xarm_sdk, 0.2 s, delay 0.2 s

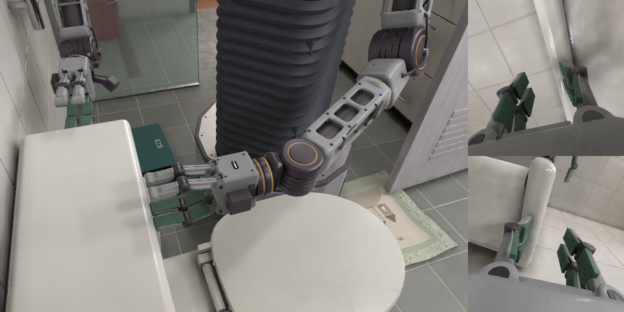R 668 -209 290, 78 63 -2, 1 1 100, 55. L 780 64 293, 71 -71 -1, -1 1 -100, 55. Camera 1082 312 737, -68 -29 -68, -43 90 4
right.set_servo_cartesian([668.4, -208.6, 289.7, 90.9, 0.1, 129.1])
right.set_gripper_position(417)
left.set_servo_cartesian([780.4, 63.6, 292.7, -90.7, -0.1, -135.1])
left.set_gripper_position(414)

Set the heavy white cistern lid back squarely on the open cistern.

right.set_servo_cartesian([677.1, -207.3, 292.9, 90.1, -0.3, 129.0])
right.set_gripper_position(410)
left.set_servo_cartesian([787.1, 57.2, 293.8, -90.1, -0.3, -135.4])
left.set_gripper_position(409)
